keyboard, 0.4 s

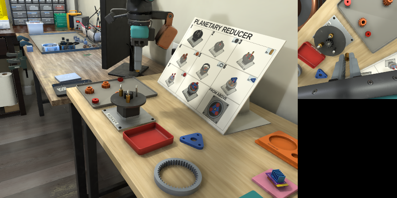R -21 240 735, 0 100 1, -8 -1 100, 11. Camera 394, 2 43 90, 100 -5 0

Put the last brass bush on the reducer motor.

> d1 f24 s21 q7 x11
